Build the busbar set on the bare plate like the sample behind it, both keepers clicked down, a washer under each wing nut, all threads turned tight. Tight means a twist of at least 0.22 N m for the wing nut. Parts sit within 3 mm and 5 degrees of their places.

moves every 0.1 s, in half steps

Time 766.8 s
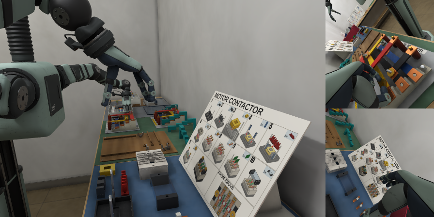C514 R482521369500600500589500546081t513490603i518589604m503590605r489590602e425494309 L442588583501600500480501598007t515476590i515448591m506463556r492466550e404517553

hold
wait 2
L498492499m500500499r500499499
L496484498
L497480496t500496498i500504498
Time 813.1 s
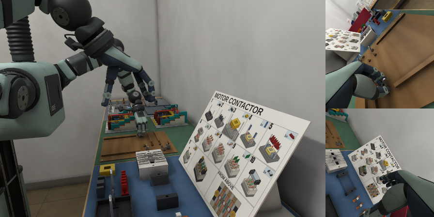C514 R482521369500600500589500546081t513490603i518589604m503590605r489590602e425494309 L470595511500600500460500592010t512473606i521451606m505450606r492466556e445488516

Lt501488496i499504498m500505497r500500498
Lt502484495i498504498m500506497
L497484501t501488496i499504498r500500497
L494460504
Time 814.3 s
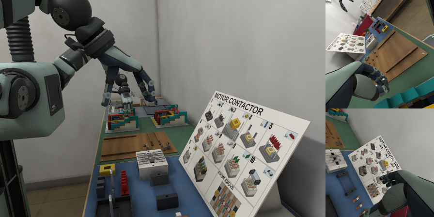C514 R482521369500600500589500546081t513490603i518589604m503590605r489590602e425494309 L449575536501600499457501590007t512469604i521451605m505450605r492466549e427475525

L426502582
L427508580
L438516570500498500500t502487495r500499499
L448528557
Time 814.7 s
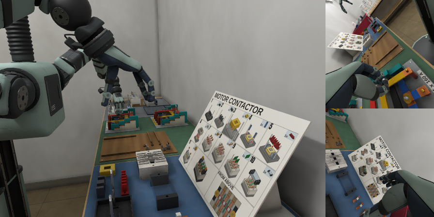C514 R482521369500600500589500546081t513490603i518589604m503590605r489590602e425494309 L435577553501600499455501589007t512470604i521451605m506450605r492465548e417480537

L464534538
L482534520
L492524507
hold
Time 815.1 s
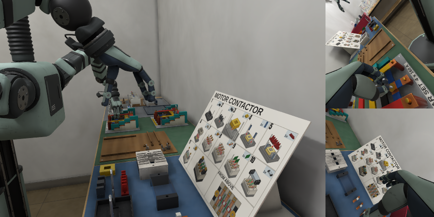C514 R482521369500600500589500546081t513490603i518589604m503590605r489590602e425494309 L431584557500600499455501589007t513470604i521451605m506450605r492464547e414487542

hold
hold
hold
L498504499499498493500
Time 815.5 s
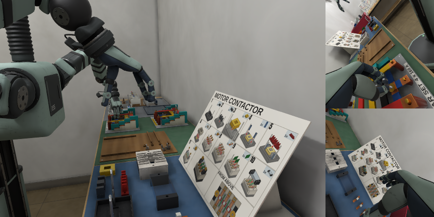C514 R482521369500600500589500546081t513490603i518589604m503590605r489590602e425494309 L431584557501600499455501589007t513470604i521451605m506450605r492464547e414487542

L496510500497498488500
hold
hold
hold
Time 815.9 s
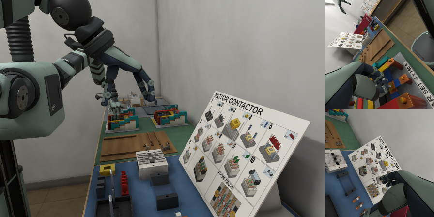C514 R482521369500600500589500546081t513490603i518589604m503590605r489590602e425494309 L431585557506600498454505589007t513470604i521451605m506450605r492464547e412489544

hold
hold
hold
hold
L498500499498500499500
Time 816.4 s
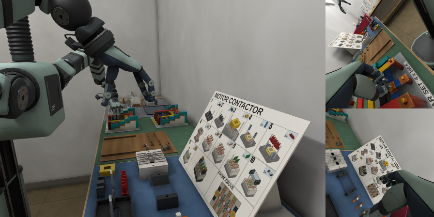C514 R482521369500600500589500546081t513490603i518589604m503590605r489590602e425494309 L431585557506600498454505589007t513470604i521451605m506450605r492464547e412489544

L500504500
L500506500
L498508499
L498508499
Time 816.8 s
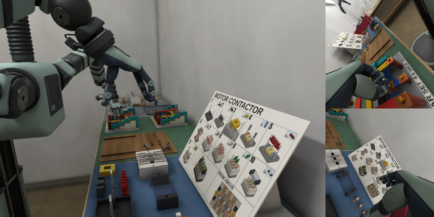C514 R482521369500600500589500546081t513490603i518589604m503590605r489590602e425494309 L431587557506600497454505589007t513470604i521451605m506450605r492464547e411490545

L498508499
L498508499
hold
L498498499
hold
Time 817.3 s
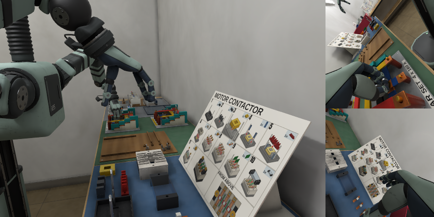C514 R482521369500600500589500546081t513490603i518589604m503590605r489590602e425494309 L431588557506600497454505589007t513470604i521451605m506450605r492464547e411491546

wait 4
Lt502489496m499507497
Lt501495499i499502500m500503499
Lt500501500i500499500m500499500
hold
Lt500501500m500499500
Li500499500
Lt500502500i500498500m500498500
Lt500504500i500496500m500496500
hold
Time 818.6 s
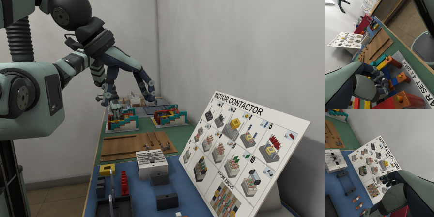C514 R482521369500600500589500546081t513490603i518589604m503590605r489590602e425494309 L431588557506600497454505589015t512474604i521447605m506446606r492464547e411491545

Li500498500m500498500r500501502
Lr500501504
L499478497i499500500m500501500r500502505
L500454496r500501505
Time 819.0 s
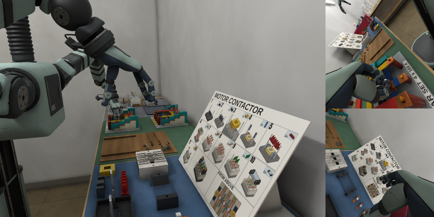C514 R482521369500600500589500546081t513490603i518589604m503590605r489590602e425494309 L431585557506600497454505589018t512475604i520446605m506445606r492466551e411490545

L516442475500492500500r500500504
L539444450499482502500r500500503
L558462428499478502500
L571482416499476502500
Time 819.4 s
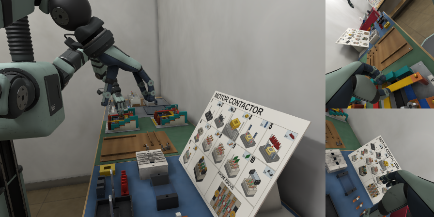C514 R482521369500600500589500546081t513490603i518589604m503590605r489590602e425494309 L441576546505600498443505582018t512475604i520445605m506446606r492466555e416479536

L572496414499476502500
L572500414500476500500
L572502414500476500500
L572502413499476502500
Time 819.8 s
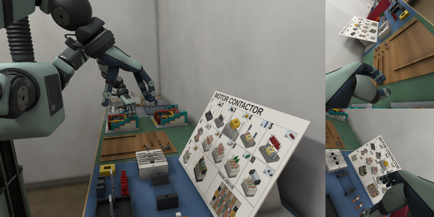C514 R482521369500600500589500546081t513490603i518589604m503590605r489590602e425494309 L456576528504600499430504571018t512475604i520445605m506446606r492466555e426472524

L572502413499476502500
L572502413500476500500
L572502413500476500500
L571502412499476502500
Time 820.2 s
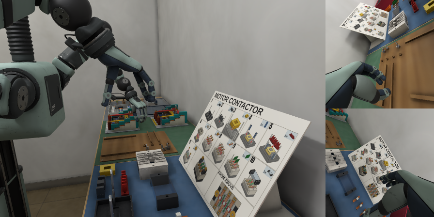C514 R482521369500600500589500546081t513490603i518589604m503590605r489590602e425494309 L472577509503600500418502558018t512475604i520445605m506446606r492466555e434469510

L571500412499476502500
L572500413499476502500
L572502413500476500500
L571502412500476500500
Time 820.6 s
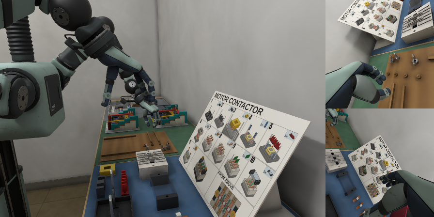C514 R482522369500600500589500546081t513490603i518589604m503590605r489590602e425494309 L487578490501600501409501543018t512475604i520445605m506446606r492466555e441469492

L570506414499476502500
L567514419499476502500e516516439
L558526430499478502500e516520476
L545532446500482500500e521526499
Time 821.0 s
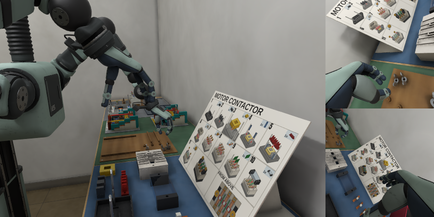C514 R482522368500600500589500546081t513490603i518589604m503590605r489590602e425494309 L501582474500600501404499528018t512475604i520445605m506446606r492466555e444472478

L527536471500486500500e524530500
L513536486500490500500
L503524495
hold
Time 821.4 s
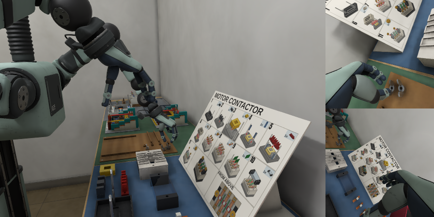C514 R482522369500600500589500546081t513490603i518589604m503590605r489590602e425494309 L504588471499600501402499522018t512475604i520445605m506446606r492466555e448477478

hold
hold
hold
hold
L498500504
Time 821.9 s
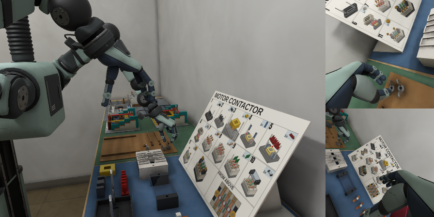C514 R482521369500600500589500546081t513490603i518589604m503590605r489590602e425494309 L504588471499600501403499522018t512475604i520445605m506446606r492466555e448477478

L497500505
hold
L496498503
hold
hold
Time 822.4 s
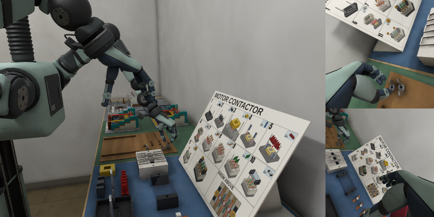C514 R482522369500600500589500546081t513490603i518589604m503590605r489590602e425494309 L504588471499600501403499522018t512475604i520445605m506446606r492466555e448477478

L497516501t500503500i500498500m500498500
L496534500
L497538501
L497528501
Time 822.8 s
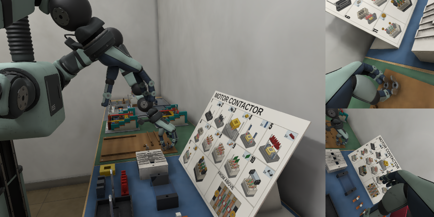C514 R482522369500600500589500546081t513490603i518589604m503590605r489590602e425494309 L504594471499600501403499522022t512478604i520444605m506444606r492466555e451481478

L497514501
hold
hold
hold
Lt501498500i500501500m500503500
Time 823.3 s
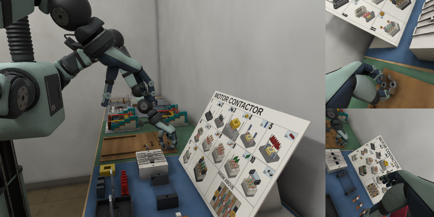C514 R482521369500600500589500546081t513490603i518589604m503590605r489590602e425494309 L503595471499600501403499522022t512478604i520444605m506444606r492466555e452483478

Lt501494500i500505500m500506500
hold
Lt500495500i500505500m500506500
Lt500496500i500505500m500506500
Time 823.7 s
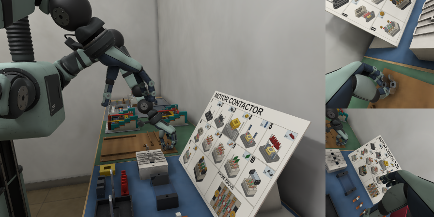C514 R482522369500600500589500546081t513490603i518589604m503590605r489590602e425494309 L503595471499600501403499522012t513473604i520448605m506449606r492466555e452483478

Lt500496500i500505500m500506500
Lt500501500m500501499
Lt500494498i499502499m499503498
Lt501488496i499503498m499504497r500500498
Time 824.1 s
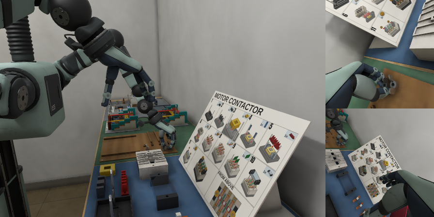C514 R482522369500600500589500546081t513490603i518589604m503590605r489590602e425494309 L503595471499600501403499522009t513474605i520451606m506452605r492466555e452483478

Lt501486495i499504498m499505497
L499496502t501490497i499504498m500504498r500500497
L496476503500502500500i499505498m500505498
L495450506500504500500i499506498r500500498
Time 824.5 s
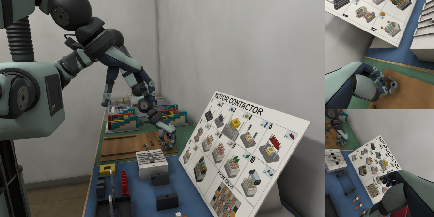C514 R482522369500600500589500546081t513490603i518589604m503590605r489590602e425494309 L503594471499600501403499523007t513471604i520450605m505453605r492466552e451481478

L484428524500510500500t501491497r500500498
L470420544500516500500
L458430566498520499500t501489497r500500498
L448448582498520499500t501488496i499506498r500500498
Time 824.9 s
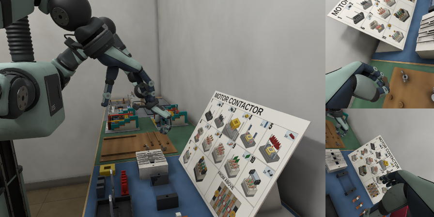C514 R482521369500600501589500546081t513490603i518589604m503590605r489590602e425494309 L498579479500600501405499533007t513471604i520450605m505453605r492466550e443470486

L444468591500520500500t501487496m500506498
L440480593500520500500i498507498r500499498
L439488595500520500500m499506497
L440494593500520500500m499507497
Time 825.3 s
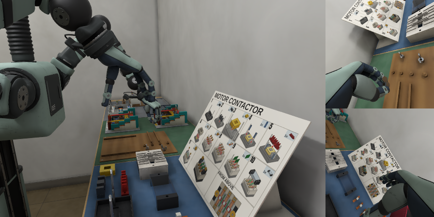C514 R482522369500600500589500546081t513490603i518589604m503590605r489590602e425494309 L486574498500600500411500546007t513471604i520450605m506453606r492466548e434466503

L438496594500520500500r500499499
L438496594500520500500i499508497
L438496594502520501500
L440496593502520501500
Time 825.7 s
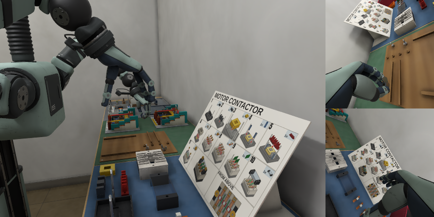C514 R482521369500600500589500546081t513490603i518589604m503590605r489590602e425494309 L474573518500600500419500558006t513471604i520451605m505453605r492465547e426467517

L439498591500520500500
L438498593500520500500
L438496593500520500500
L438496593500520500500
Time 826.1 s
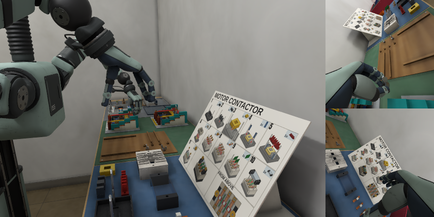C514 R482521369500600500589500546081t513490603i518589604m503590605r489590602e425494309 L461572538500600500428500570006t513471604i520451605m505453605r492465547e418471529

L439496591502518501500
L439496591502518501500
L437496590500520500500
L437500590499520502500
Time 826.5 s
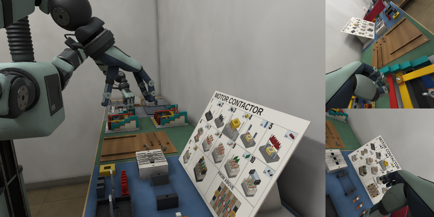C514 R482521369500600500589500546081t513490603i518589604m503590605r489590602e425494309 L449571557501600500439501579006t513471604i520451605m505453605r492465547e409479539

L440504589499520502500
L443510583502518501500
L451522570502516501500
L464530554502512501500
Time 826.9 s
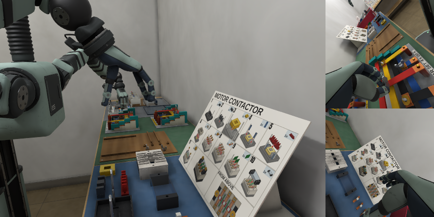C514 R482521369500600500589500546081t513490603i518589604m503590605r489590602e425494309 L437574575500600499450501587006t513471604i520451605m505453605r492465547e399493550

L477534534500508500500
L489530515500506500500
L495518502
hold
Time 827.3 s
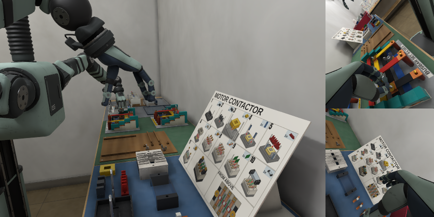C514 R482521369500600500589500546081t513490603i518589604m503590605r489590602e425494309 L434581580500600499454501589006t513471604i520451605m505453605r492465547e396502553

L499498497
hold
hold
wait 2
L500496496
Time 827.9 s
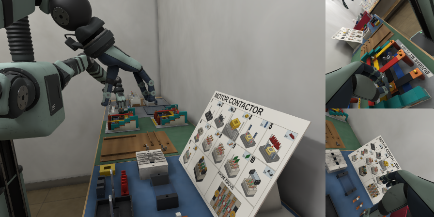C514 R482521369500600500589500546081t513490603i518589604m503590605r489590602e425494309 L434581580500600499454501589006t513471604i520451605m505453605r492465547e397502553

L499496493
hold
hold
hold
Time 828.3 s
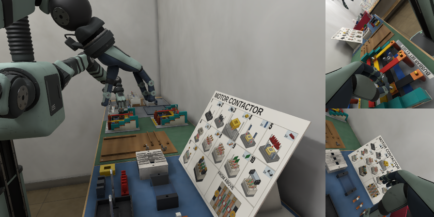C514 R482521369500600500589500546081t513490603i518589604m503590605r489590602e425494309 L434580579500600499454501589006t513471604i520451605m505453605r492465547e397501552

L501504498499500493500
L501508498500500487500
hold
L496500498499500497500
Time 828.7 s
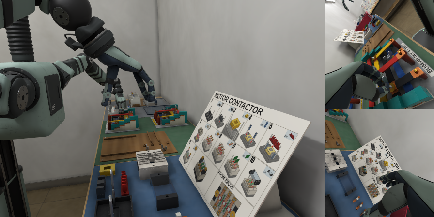C514 R482521369500600500589500546081t513490603i518589604m503590605r489590602e425494309 L435582580506600499454504589006t513471604i520451605m505453605r492465547e395503553

hold
hold
hold
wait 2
L498502499
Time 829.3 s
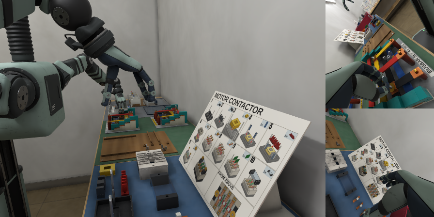C514 R482521369500600500589500546081t513490603i518589604m503590605r489590602e425494309 L435582580506600498454504589006t513471604i520451605m505453605r492465547e395503553

L498506499
L496508498
L497508496
L499508497
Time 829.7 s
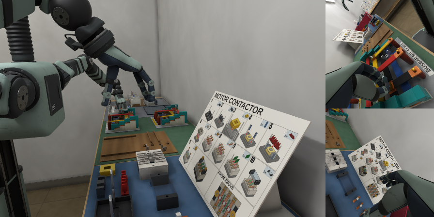C514 R482521369500600500589500546081t513490603i518589604m503590605r489590602e425494309 L435584580506600498455504589006t512471604i520451605m505453605r492465547e395504553

L499506497
L499502497t501486495m500505497r500499500
L499498497
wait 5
Lt501492498i499504499m500503499
Lt500499500i500501500m500501500
Lt500501500i500499500m500499500
hold
Lt500500499i500499500m500499500
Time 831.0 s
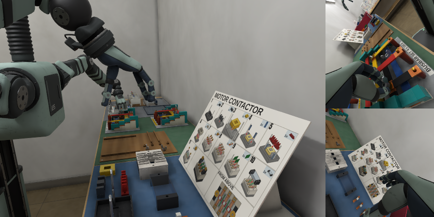C514 R482521369500600500589500546081t513490603i518589604m503590605r489590602e425494309 L435584580506600498454504589010t512473605i520450605m505452605r492464547e395505553

Lt500501500i500498500m500498500
Lt500504500i500495500m500495500
Lt500504500
Lt500503500i500498500r500500501
Lt501500500m500497500r500501504
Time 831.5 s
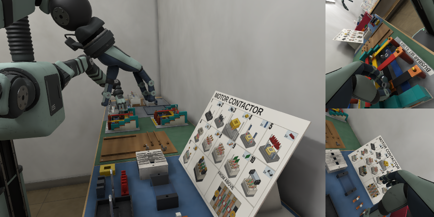C514 R482521369500600500589500546081t513490603i518589604m503590605r489590602e425494309 L435584580506600498454504589018t512477604i520446605m505448605r492464547e395505553

Lt500499500
Lr500501504e496492500
L498498499498500499500i500499500r500501504
Lr500501504e489488499
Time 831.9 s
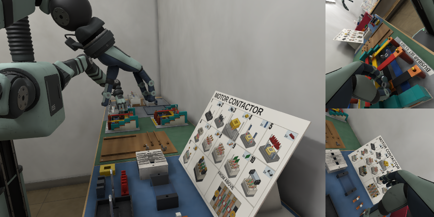C514 R482521369500600500589500546081t513490603i518589604m503590605r489590602e425494309 L435584580506600498455505589018t512476604i520446605m505446605r492465552e394504553

L498492499r500501503
L499470497502498501500r500501502
L502452490502494501500
L520444463500480500500
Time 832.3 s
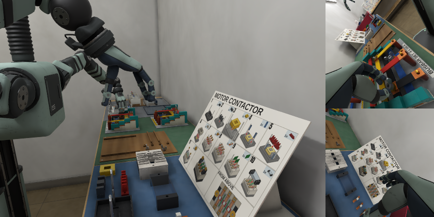C514 R482521369500600500589500546081t513490603i518589604m503590605r489590602e425494309 L435579579506600498453504588018t512476604i520445605m505446605r492466555e393498552

L535448435498466499500
L547464416498460499500
L553482408498458499500e517420455
L554494404498458499500
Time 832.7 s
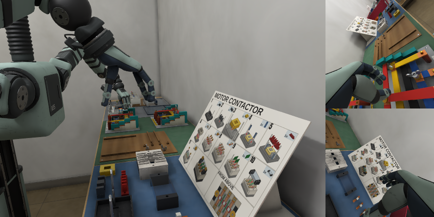C514 R482521369500600500589500546081t513490603i518589604m503590605r489590602e425493309 L443572566506600499434505575018t512476604i520445605m505446605r492466555e397479543

L553498403498458499500
L554500404498458499500
L554500404498458499500
L554498404498460499500
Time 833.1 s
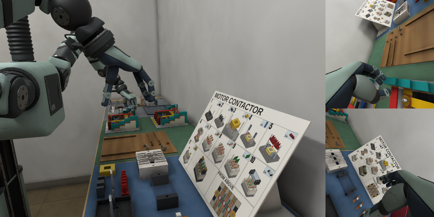C514 R482521369500600500589500546081t513490603i518589604m503590605r489590602e425493309 L456572543506600500412505547018t512476604i520445605m505446605r492466555e401469535

L554498404497460501500
L554498404497458501500
L555498402498458499500
L554498404500458500500
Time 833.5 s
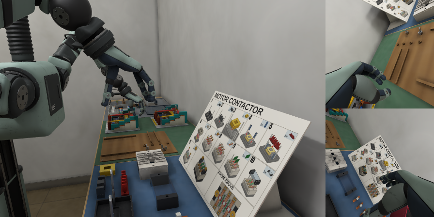C514 R482521369500600500589500546081t513490603i518589604m503590605r489590602e425493309 L467572522504600501402504519018t512476604i520445605m505446605r492466555e411463525

L554498404497458501500
L554498404497458501500
L553498401497458501500
L554500400497458501500
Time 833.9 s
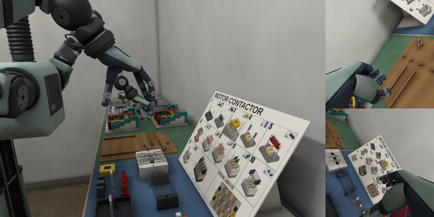C514 R482521369500600500589500546081t513490603i518589604m503590605r489590602e425493309 L479572502502600502401503489018t512476604i520445605m505446605r492466555e428459498

L553502401497458501500
L551506402497458501500e531524379
L551512407497456501500e533534431
L549524415497456501500e545548462
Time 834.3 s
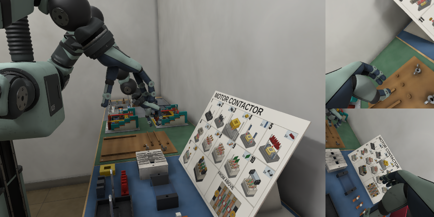C514 R482522368500600501589500546081t513490603i518589604m503590605r489590602e425494309 L490574482501600503409502459018t512476604i520445605m505446605r492466555e436463473

L543536423497460501500e555562473
L533548440500464500500e559572484
L521552461500470500500e554572493
L509546480500480500500e543562503
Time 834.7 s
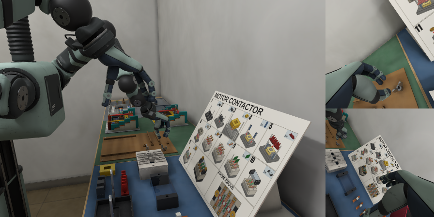C514 R482522369500600500589500546081t513490603i518589604m503590605r489590602e425493309 L498583468500600502422501437018t512476604i520445605m505446605r492466555e448477469

L503534495500490500500e529546509
L499518502e514526507
hold
hold
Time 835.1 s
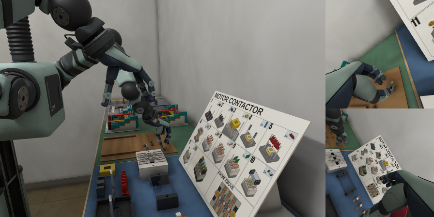C514 R482521369500600500589500546081t513490603i518589604m503590605r489590602e425494309 L499588467499600502425501433018t512476604i520445605m505446605r492466555e451483470

hold
L497500501
hold
L497500505
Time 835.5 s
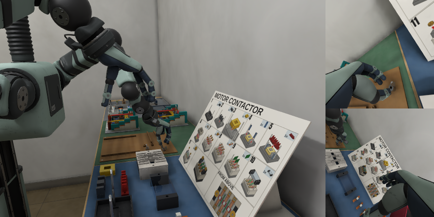C514 R482522369500600500589500546081t513490603i518589604m503590605r489590602e425494309 L499588467500600502425501434018t512476604i520445605m505446605r492466555e451483470

L497500507
hold
hold
hold
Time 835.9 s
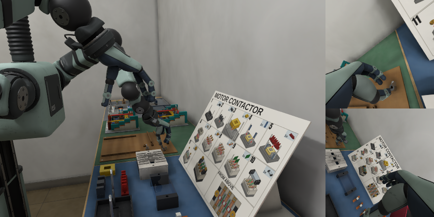C514 R482522369500600500589500546081t513490603i518589604m503590605r489590602e425494309 L499588468499600502425501434018t512476604i520445605m505446605r492466555e451483471

L497516501t500502500i500498500m500498500e512520508
L496532498e522536515
L496536498e522540515
L497526501e515530511
